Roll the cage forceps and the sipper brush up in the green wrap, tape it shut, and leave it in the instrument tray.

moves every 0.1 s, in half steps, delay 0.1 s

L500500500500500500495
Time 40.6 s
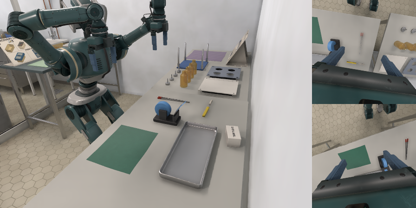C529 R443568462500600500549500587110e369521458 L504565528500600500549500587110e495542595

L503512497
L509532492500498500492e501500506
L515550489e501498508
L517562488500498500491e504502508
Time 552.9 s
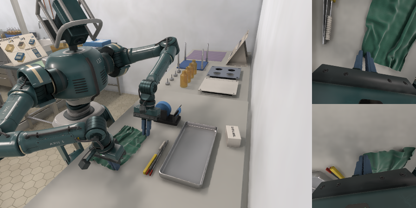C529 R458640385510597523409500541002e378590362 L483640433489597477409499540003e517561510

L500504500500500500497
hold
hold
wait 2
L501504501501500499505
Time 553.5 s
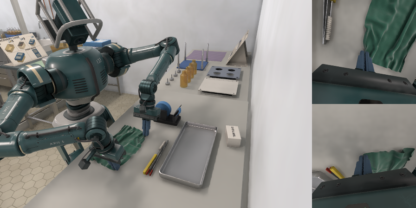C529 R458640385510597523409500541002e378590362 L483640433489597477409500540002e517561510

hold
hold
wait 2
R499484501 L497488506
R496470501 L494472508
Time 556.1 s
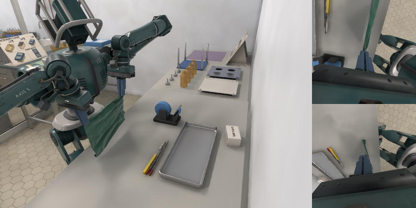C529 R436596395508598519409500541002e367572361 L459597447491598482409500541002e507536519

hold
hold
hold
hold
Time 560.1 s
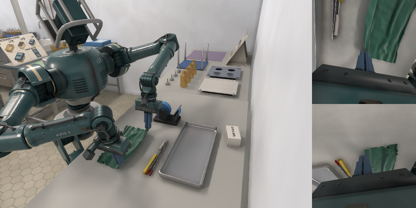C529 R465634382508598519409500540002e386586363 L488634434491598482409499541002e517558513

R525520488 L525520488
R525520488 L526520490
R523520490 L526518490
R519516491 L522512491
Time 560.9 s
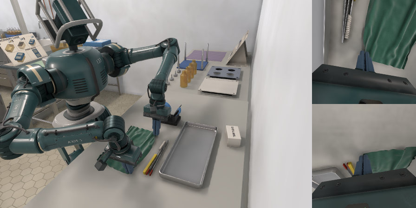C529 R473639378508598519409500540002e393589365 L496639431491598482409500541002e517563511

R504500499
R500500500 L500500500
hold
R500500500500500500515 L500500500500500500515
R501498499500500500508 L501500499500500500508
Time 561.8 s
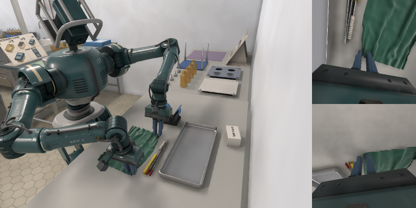C529 R474638378508598519409500540018e394588365 L497638431491598482409500541018e517562511

R508476503500500500504 L499474501e496480504
R521484514 L481482509
R534490526500500500504 L459490518499500501504
R541494530e540490515 L448496523
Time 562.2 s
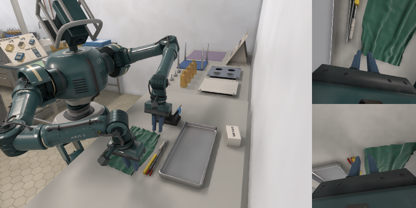C529 R477634380508598519409500540026e399587366 L494634432491598482409500541022e517559513

R541494530500500500504 L446496524497500500500
R541496530 L445496526497500500500
R541494530500500500504 L445498526497500503504
R542494529 L443500527
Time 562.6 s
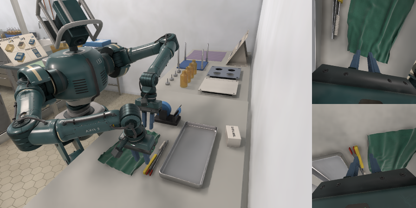C529 R485633386508598519409499540034e408585370 L483633437491597479409500540026e516557515

R541496527 L443500527499500501500e496484498
R529502523 L441498527497500500500e494482497
R516508515 L445498526e495486494
R509514510 L457502518499500501500e496494493
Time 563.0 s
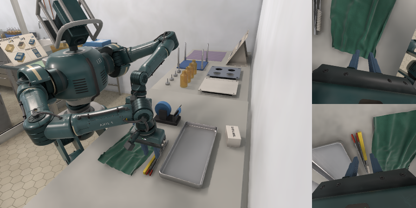C529 R493632392508598519409499540034e414585374 L470633443491597478408501540026e515554514

R508514509 L474508510500500503505e499498490
R508514509 L483512508
R508512509 L484512506
R505508506 L490508504500500500497
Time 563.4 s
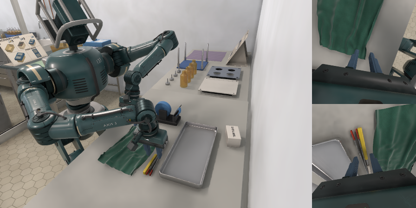C529 R494635394508598519409500540034e416586375 L465635445490597477408500540031e515554512

hold
R500500500
hold
hold
hold
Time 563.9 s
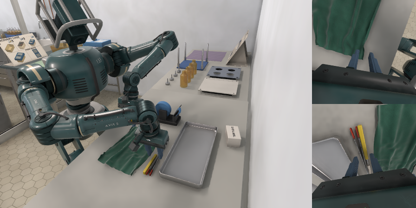C529 R495636394508598519409500541034e416586376 L465635445490597478408500540028e515554512

R500508500500500500503
R500514500
R500518500500500500495
R500516500500500500494
R500512500
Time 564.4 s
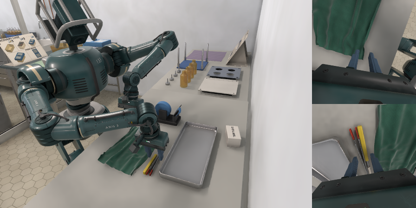C529 R495638394508598519409500540031e416588376 L465635445490597477408500540028e515554512

R500510500
R500508500
R500508500
hold
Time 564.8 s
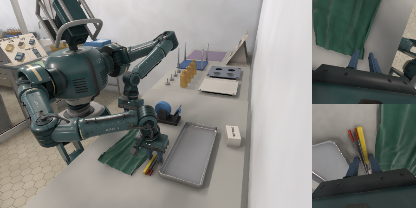C529 R495640394508598519409500541031e416589376 L465635445490597477408500540028e515554512

R499502501500500500503
hold
R500500500500500500496
hold
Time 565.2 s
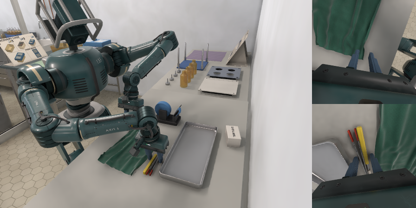C529 R494641394508598519409500541034e415589376 L465635445490597477408500540028e515554512

hold
R500500500500500500494
hold
R500500500500500500494
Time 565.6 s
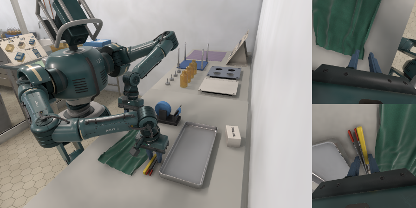C529 R494641394508598519409500541025e416589376 L465635445490597477408500540028e515554512

hold
R500500500500500500494
hold
hold
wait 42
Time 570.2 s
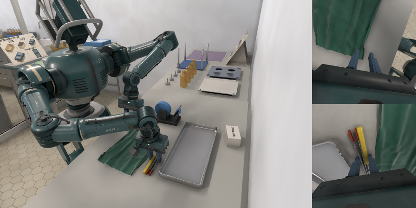C529 R494641394508598519409500540023e416589376 L465635445490597477408500540028e515554512

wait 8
R499494501
R499488501
R499482501
R497484503
R490484504
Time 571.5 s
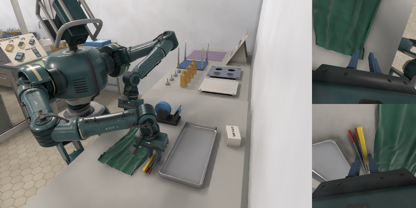C529 R494638395508598518409500541023e415588375 L465635445490597477408500540028e515554512

R483484508
R480482510
R478484512
R471490516500502500500
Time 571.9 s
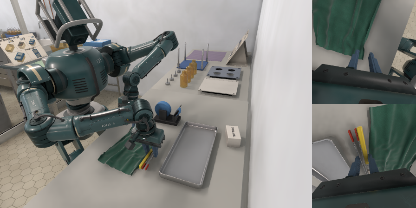C529 R489634397508598518409500541023e412587373 L465635445490597477408500540028e515554512

R462496521
R455500525500502500500
R455500525501504501500
R456500526501504501500e470496484
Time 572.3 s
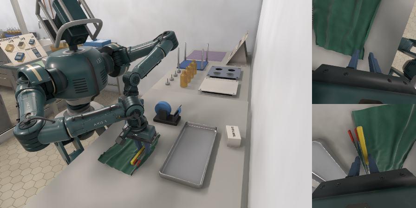C529 R482634401509598518410500543023e405588369 L465635445490597477408500540028e515554512

R456498526
R456498523500502500500
R458500522500504500500
R468506518
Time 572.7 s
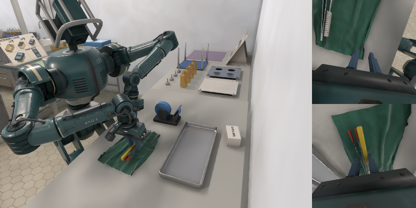C529 R472634407509598518411500545023e399587367 L465635445490597477408500540028e515554512

R478510515
R483514510
R484514509
R490514504
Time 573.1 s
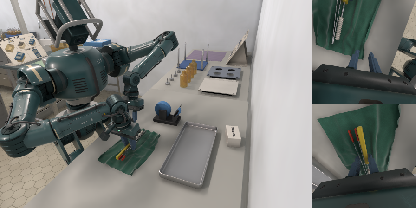C529 R468637409509598518411500545023e396589366 L465635445490597478408500540028e515554512

R497512500
R500510497
R500508500
R500508500
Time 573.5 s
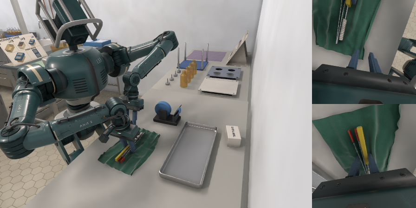C529 R468639408509598518411500545023e396590366 L465635445490597478408500540028e515554512

R499508501
R500506500
hold
hold
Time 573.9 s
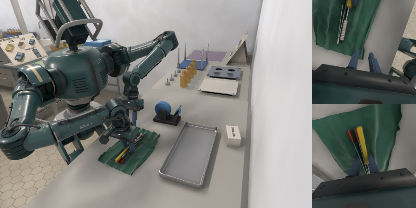C529 R468640409509598518411500545023e396591366 L465635445490597477408500540028e515554512

hold
R500498500500500500490
hold
R500498500500500500515
R500500500500500500506
hold
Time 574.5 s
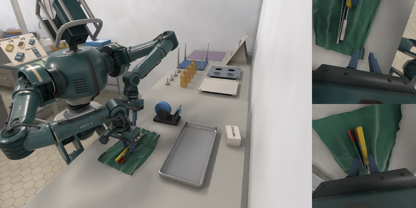C529 R468640408509598518411500545030e396590366 L465635445490597477408500540028e515554512

hold
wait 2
R499494499
R497484497
R497474497
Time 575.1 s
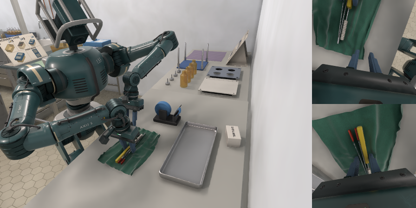C529 R468639408509598518411500545029e395590366 L465635445490597478408500540028e515554512

R497472497
R488476492
R468486489503498500500
R451494485504496499500
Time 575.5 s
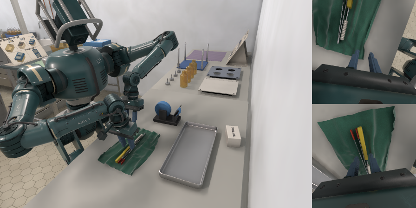C529 R466634407509598518411500545029e392588364 L465635445490597477408500540028e515554512

R447498483
R447496483503496497500
R450494483504496499500
R447496480504496499500e439490493
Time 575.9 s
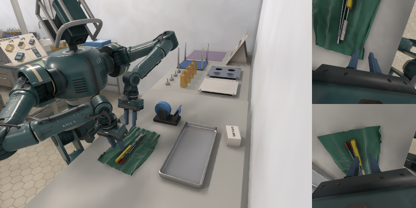C529 R455633404510597521409500542029e380588362 L465635445490597477408500540028e515554512

R447496483503496500500
R453502486 L500502500
R464512490 L501506501
R472522493 L501512501
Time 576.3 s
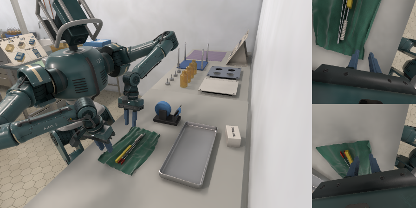C529 R445633400510597523409500541029e369587361 L465635445490597477408500540028e515554512

R475522493 L503512503
R479520495 L501512501
R489516497 L501512501
R497512500 L500512500
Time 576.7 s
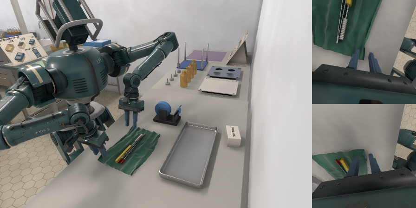C529 R440638399510597523409500541029e364588362 L465638446490597478408500540028e516556511

R501510501 L500510500
R500512500500500500503 L500510500
R500512500 L501510499
R499510499500500500497 L501508499
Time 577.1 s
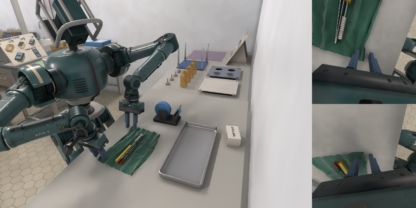C529 R440640399510597523409500541032e364589362 L465640446490597478408500540028e516557511

R500504500
L501502501
hold
hold
L500502500
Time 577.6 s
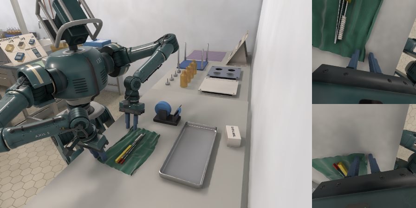C529 R440640399510597523409500541028e364589362 L465640445490597477408500540028e516557511

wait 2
R500502500500500500496 L500502500500500500496
hold
R500500500500500500496 L500502500500500500496
R500500500500500500496 L500502500500500500496
hold
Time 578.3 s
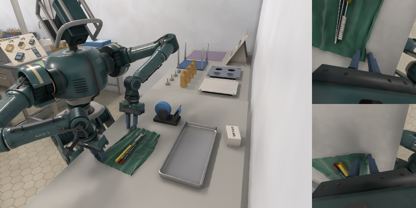C529 R440640399510597522409500541020e364589362 L465640445490597477408500540020e516557511

R500502500500500500496 L499502501501500501496
hold
R500500500500500500496 L500502500500500500496
hold
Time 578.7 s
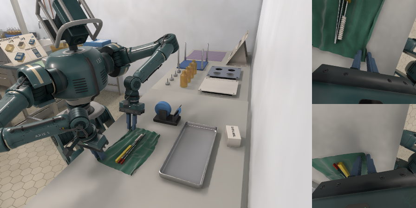C529 R440640399510597522409500541012e364589362 L465640445490597477408500540012e516557511

R500502500501500501497 L500502500500500500497
hold
R500500500500500500497 L499502501501500501497
hold
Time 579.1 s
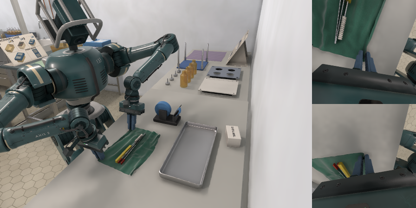C529 R440640399510597523409500541002e364589362 L465640445490597477409500540002e516557511

R500502500500500500497 L500502500500500500497
hold
hold
R501502499500500500506 L500502500500500500506
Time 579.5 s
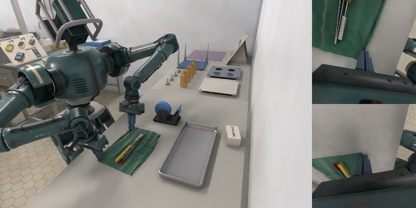C529 R440640399510597523409500541002e364589362 L465640445490597477409500540002e516557511

hold
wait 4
R501496499 L501496499
R504490499 L503490497
R506486497 L504486496
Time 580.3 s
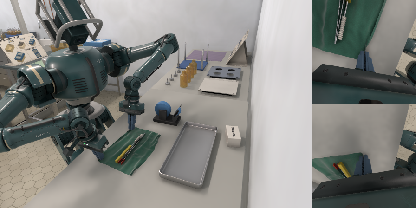C529 R440640399510597523409500541002e364589362 L465640445490597477409500540002e516557511

R506484497 L504484496
R507482496501500501500 L506482495501500501500
R510482496 L510482493503500503500
R512482495501500504500 L512482492501500504500
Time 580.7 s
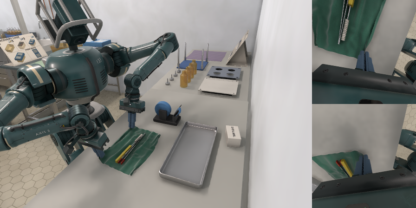C529 R442636399509597523409499541002e366588361 L467637444489597478409499540002e516555512

R513482494501500504500 L513480491501500504500
R517482492503500506500 L516480491503500506500
R522482488504500507500 L522482491504500507500
R526480487505500509500 L523482490504500510500
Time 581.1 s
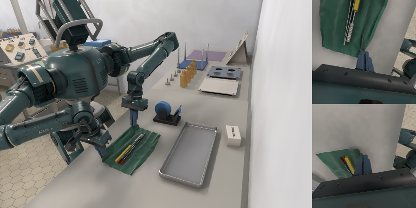C529 R445633397506597525409495540002e371587361 L470633442486597479409495540002e516556515

R525480486504500510500 L525482488504500510500
R526486484504500510500 L526488487504500510500
R531492483505500512500 L528494486505500512500
R533496483505500512500 L529496484506500513500e503512497
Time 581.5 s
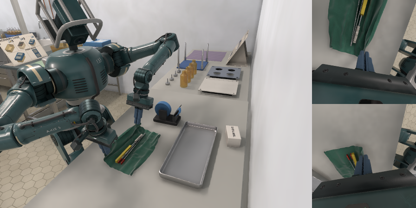C529 R451629394498596529409486540002e380586362 L476629440477596483409486540002e517558517

R533498483505500512500 L529496484506500513500
R532504482505500512500 L526504484505500512500
R532512482505500514500 L528512483505500512500
R533516483504500513500e549498512 L531516483505500512500
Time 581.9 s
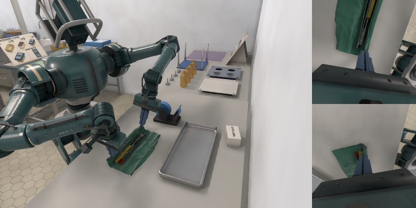C529 R458630390489594532411476539002e390586364 L482630436469594487411476539002e518562515

R532514485505500512500e547496514 L529516484505500512500
R525512486504500510500 L522516488505500512500
R517516490504500510500 L515516492504500510500
R513518494502500509500 L510516493504500507500
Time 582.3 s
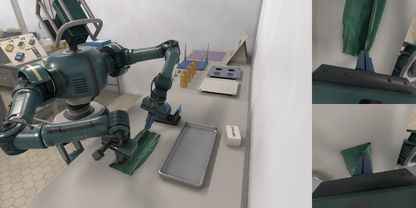C529 R463632387482592535413469538002e399586366 L486633434462592490413468539002e519567513

R513516494504500507500 L509514495504500507500
R515516492504500507500 L509514495504500507500
R515516492504500507500 L510514493502500509500
R509510495 L506508495
